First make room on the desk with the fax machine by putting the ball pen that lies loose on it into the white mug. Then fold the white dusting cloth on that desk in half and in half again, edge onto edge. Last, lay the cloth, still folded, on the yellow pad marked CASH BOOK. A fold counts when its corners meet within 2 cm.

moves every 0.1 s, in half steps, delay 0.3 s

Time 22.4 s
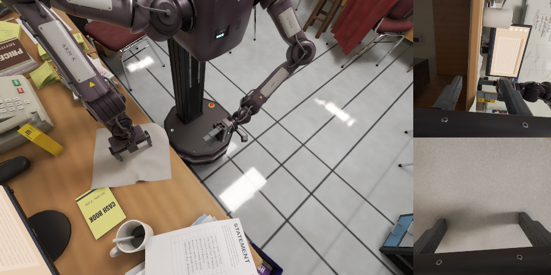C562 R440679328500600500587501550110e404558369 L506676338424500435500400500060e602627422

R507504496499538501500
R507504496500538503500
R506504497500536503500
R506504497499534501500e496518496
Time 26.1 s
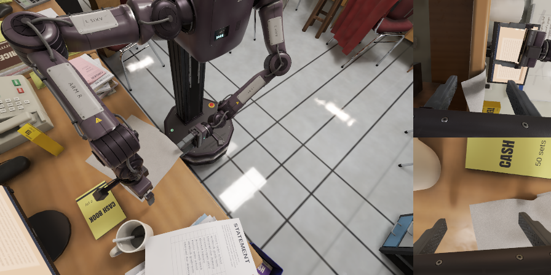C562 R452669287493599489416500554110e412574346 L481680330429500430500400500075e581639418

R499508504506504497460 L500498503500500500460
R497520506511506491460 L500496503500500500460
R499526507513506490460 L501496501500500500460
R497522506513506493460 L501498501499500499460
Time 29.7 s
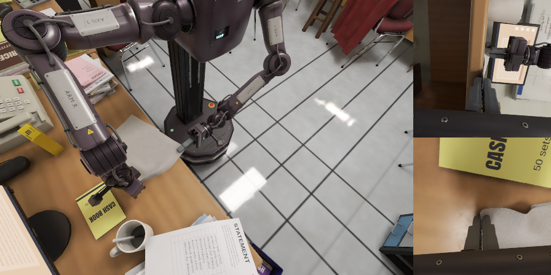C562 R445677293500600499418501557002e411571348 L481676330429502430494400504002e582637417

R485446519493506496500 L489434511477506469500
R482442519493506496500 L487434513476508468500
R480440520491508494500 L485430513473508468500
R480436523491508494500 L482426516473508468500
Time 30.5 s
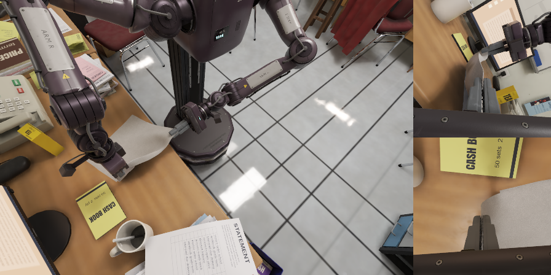C562 R437653300505599487424512564002e407550372 L475648335426510433454420539002e592610404

R486422511487508493500e485506572 L486414511469508466500
R489418511486508492500e479530567 L486412511469508466500
R489418509484508493500e476544558 L486412509470508468500
R489416509484508493500e479548550 L489412506470506471500
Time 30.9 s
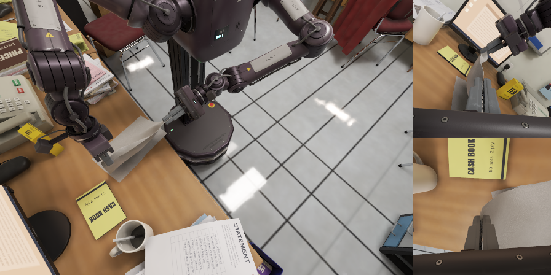C562 R433634304509597475430524567002e405547388 L471627337425515435438449560002e593592399

R490416507484510493500e482550538 L493412504474506475500
R493416504483510494500e488538530 L496412501479506482500
R499412499482508493500 L501410496483506486500
R504410493482508493500 L507410490487506490500
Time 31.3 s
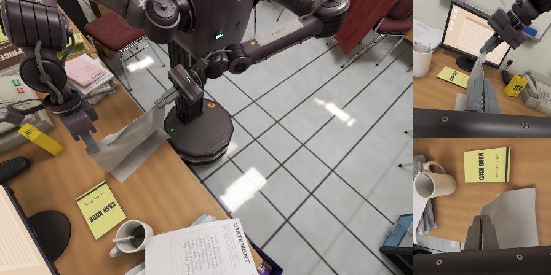C562 R431618305512593464435535568002e401558401 L469610338426517435433474570002e592573399

R511414489482510493500 L514412483489506494500
R517418483483510494500 L520416477489504494500
R520426477486506494500 L521424476490502496500
R522438474489504494500 L522434474491502497500e506472517
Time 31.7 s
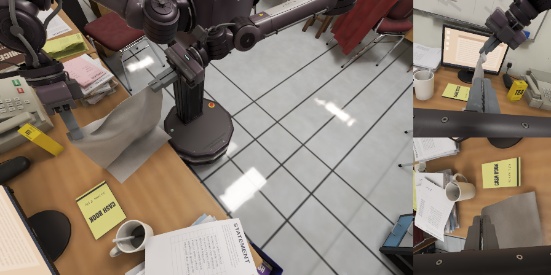C562 R432597303513585449443549566002e401560406 L471589335424516437435489575002e594562403

R527448470491502494500 L527446470493502499500e506480514
R531454466493500496500 L532452467493500501500e507490510
R536460460494500497500 L536460463
R539466457494500497500 L538466459494500500500
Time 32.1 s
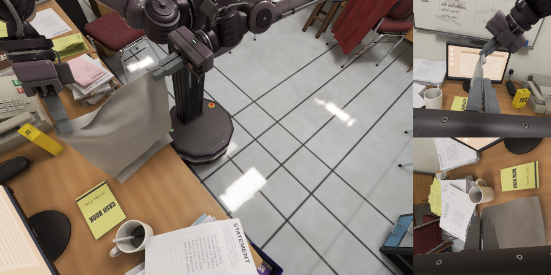C562 R437584296515580442447556564002e401556401 L476575328424513437436494577002e595556407

R539474457 L539472457494500500500
R535478462 L535478462
R521488479499500499500 L521486479
hold
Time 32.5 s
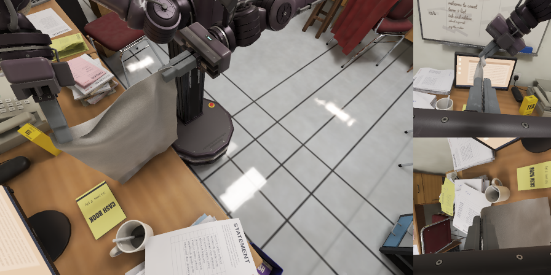C562 R445578287516579440448558562002e403551391 L483569319424511437436496577002e597555409

R497496506
hold
hold
hold
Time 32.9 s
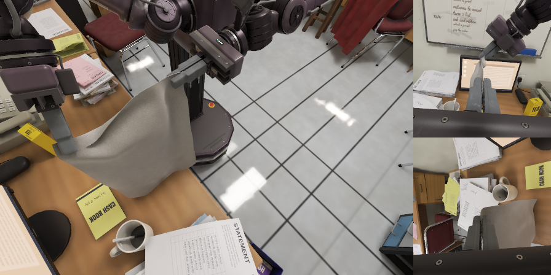C562 R447576284517578440448559562002e404549387 L486567316424511436436496577002e598556409

R503498503 L503500503
R503498503
L501498504
hold
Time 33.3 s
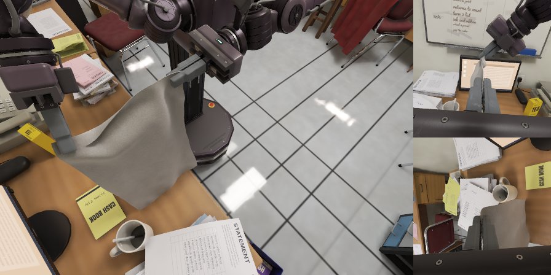C562 R447576284517578440448559562002e404549387 L486568316424511436436496577002e598556409

hold
hold
hold
hold
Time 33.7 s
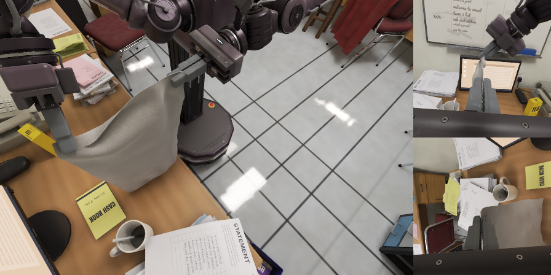C562 R448576284517578440448559562002e404549387 L486568316424511436436496577002e598556409

hold
hold
hold
hold
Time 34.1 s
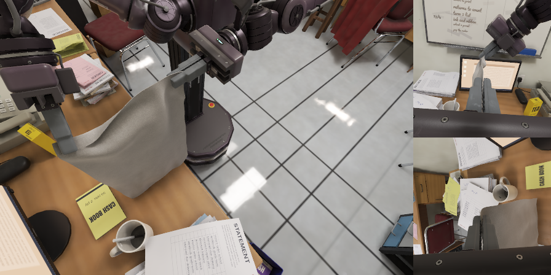C562 R448576284517578440448559562002e404549387 L486568316424511436436496577002e598556409

hold
hold
hold
hold
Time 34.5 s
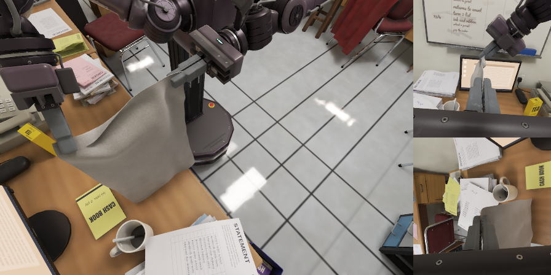C562 R448576284517578440448559562002e404549387 L486568316424511436436496577002e598556409

hold
hold
hold
hold
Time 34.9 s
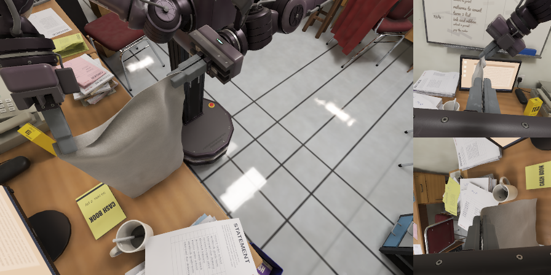C562 R448576284517578440448559562002e404549387 L486568316424511436436496577002e598556409

hold
hold
hold
hold
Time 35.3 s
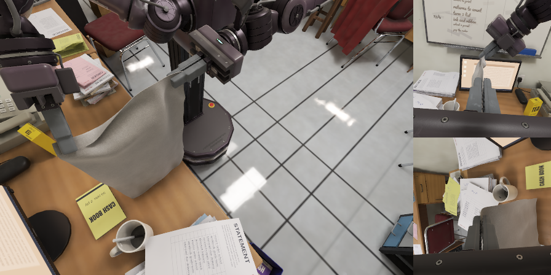C562 R448576284517578440448559562002e404549387 L486568316424511436436496577002e598556409

hold
hold
hold
hold
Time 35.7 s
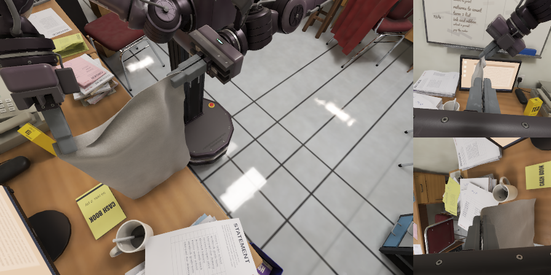C562 R448576284517578440448559562002e404549387 L486568316424511436436496577002e598556409

hold
hold
hold
hold
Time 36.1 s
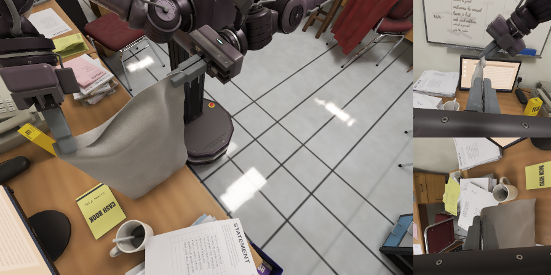C562 R448576284517578440448559562002e404549387 L486568316424511436436496577002e598556409

hold
hold
R506498494 L507500496
R511500486 L511500486
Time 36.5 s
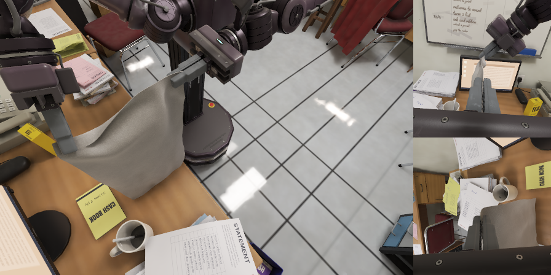C562 R448576284517578440448559562002e404549387 L486568316424511436436496577002e598556409

R513502482 L513500482
R513500482 L514502483
R513498482 L513502484
R513500484 L513500484
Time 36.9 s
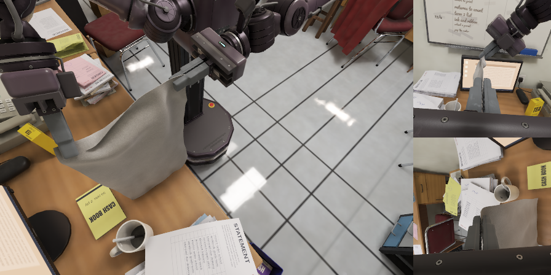C562 R450577280517578440448558562002e405548384 L488568312424511436436496577002e598557408

R513500484 L513500484
R511500483 L514500483
R513500482 L514500483
R510502484 L510502487
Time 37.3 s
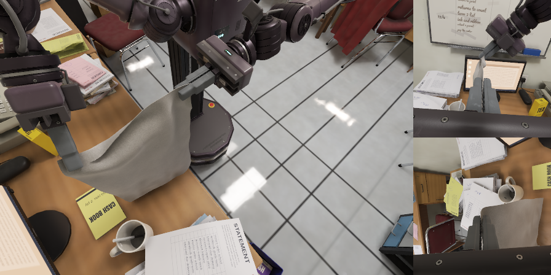C562 R452577276517578440448559562002e406547380 L491569309423511437436496577002e597558407

R497510503500500500500 L499512504499500499500
R483522523503498503500 L483524523499500496500e496496499
R475528534504498504500 L473530536497500494500
R472532537506500503500 L471534538499500493500
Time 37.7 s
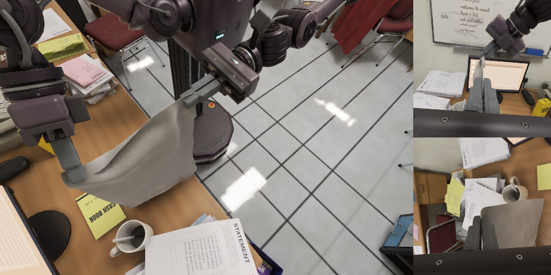C562 R453579273517579441448558562002e407547377 L492570306424511437436497577002e597559407

R473538536509498503500 L472540537500500494500
R473542536510498504500 L472544537500500494500
R471544536511498506500 L472546537500500494500
R469546540511498506500 L469548540500500494500
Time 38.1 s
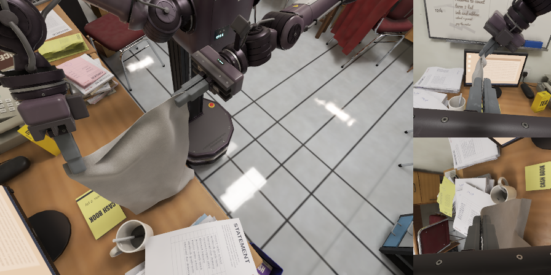C562 R447588281515582445445553565002e404550382 L485579314424514436436500577002e596559407

R468548541513498504500 L468550541500500494500
R468548541514498506500 L468550541500500494500
R468550541514498506500 L468552541503500494500e480506486
R468552541514498506500 L469554543504500496500e480506486
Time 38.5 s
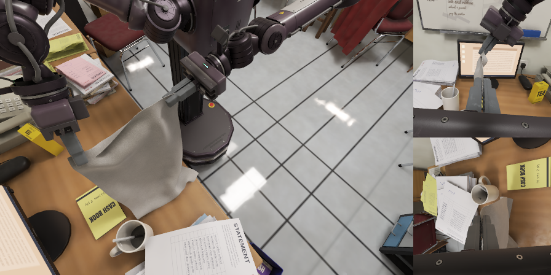C562 R441597288513587452443546568002e403552388 L479589321425517436436503577002e595561405

R468552541514498506500 L471554541504500496500
R469550540513498507500 L469554540504500496500
R469550540513498507500 L469552540504500496500
R469548540513500507500 L471552538506500494500
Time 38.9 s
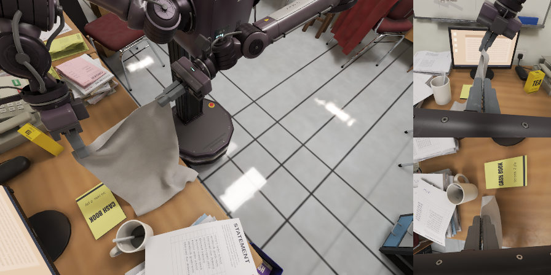C562 R434609296510592462440536571002e402553393 L473601330426522437436503576002e591562402

R471548538513500507500 L471550538507500496500
R471546536513500507500 L473550536508500497500
R473542533513498507500 L475548534508500497500
R476540533511498506500 L476544533508500497500
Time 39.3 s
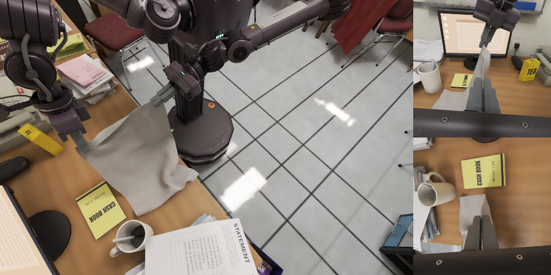C562 R426622305505596473438524574002e402553396 L465615339427528438436501576002e587566398

R478538531510500504500 L479538530508500497500
R480532526507500504500 L482534527507502499500
R489516514506500503500 L492520517
R499504507 L499506507501500499500e489496497
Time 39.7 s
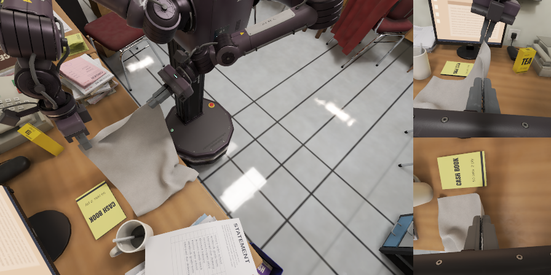C562 R421631312502598481436516575002e403552397 L460624345427533440436497576002e582571396

R501498504
hold
hold
hold
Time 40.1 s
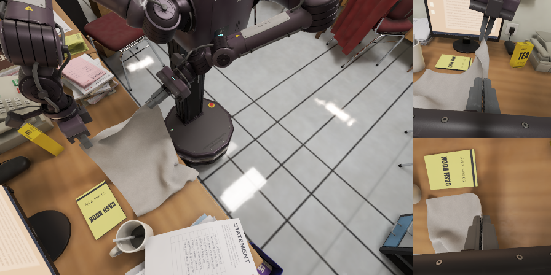C562 R420633313501599483436514576002e403552397 L459626346427535441436496577002e581571395

L499496501
hold
hold
hold
R504486496497500500500 L506488497496500501500
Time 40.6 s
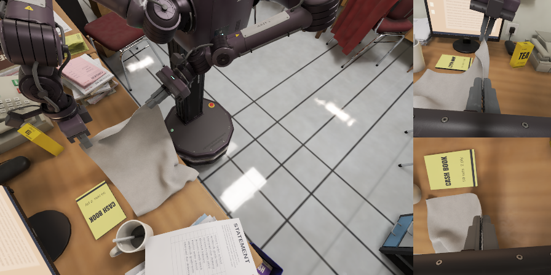C562 R420633313501599483436514576002e403552397 L459626346427535441436496577002e580571395

R511474489494500497500 L513474490494500503500
R518464481490500496500 L518462481493500501500
R525456474489502494500 L522454474492500503500
R531446469487502493500 L528444469489500503500
R534440463484500493500 L532436464489500503500
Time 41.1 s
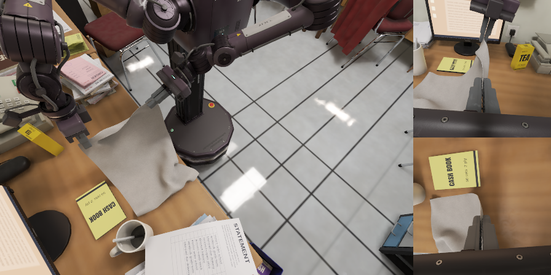C562 R421629311502598480436517575002e403552397 L461622344427532440436498577002e583569396

R536434457484500493500 L538430459490500504500
R539430454483502492500 L541428456492500506500
R543428453480502492500 L542424452492500506500e523478520
R546426450480502492500 L543424450493500507500e519478518
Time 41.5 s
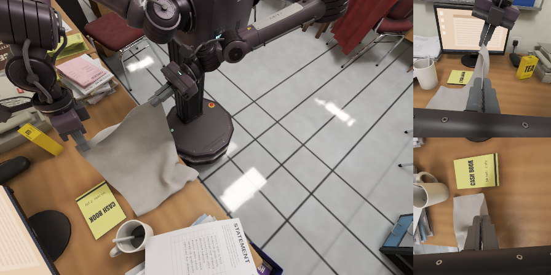C562 R428617303507595470438528573002e403552395 L467610336426526438436502577002e589565400

R545426449480504492500 L545422449496500507500
R543426447480504492500 L546424447496500507500
R545430449482502493500 L548428449497500506500
R545436452484502493500 L546434450499500507500
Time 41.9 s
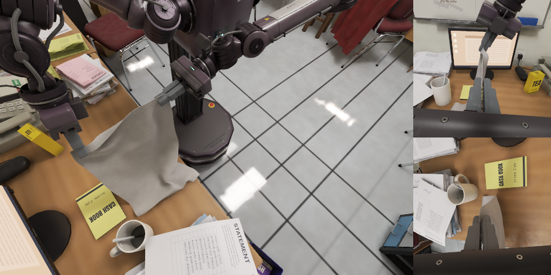C562 R438601291512589456441542570002e403551389 L477593324425519436436503576002e594560404

R543444453486502494500 L543442453499500507500
R541452456489502494500 L543452456499500507500
R538460461493502496500 L539458460499500507500
R535466467493502499500 L536464466500500506500
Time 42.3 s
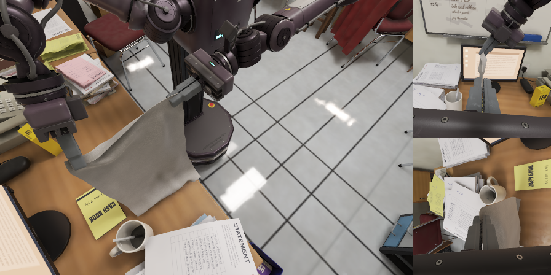C562 R448587279515582445446553565002e405549380 L487578312424514436436500577002e597559407

R528474474 L529474476
R520482483496500499500 L521482484500498503500
R511490494 L510488493
R503496500 L501494501499500501500
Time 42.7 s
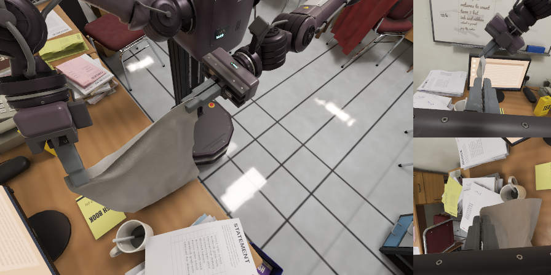C562 R456579270516579441447557563002e410545373 L495570303424511437436497577002e597560406

hold
hold
hold
hold
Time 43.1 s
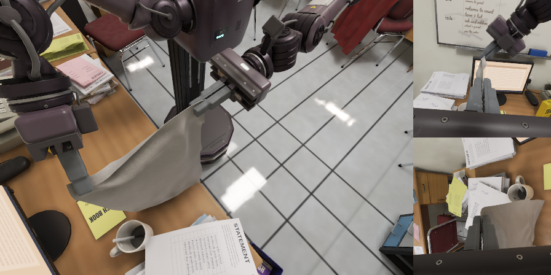C562 R458577268516578440448558562002e410544372 L497568301424510436436497576002e597560406

hold
hold
hold
hold
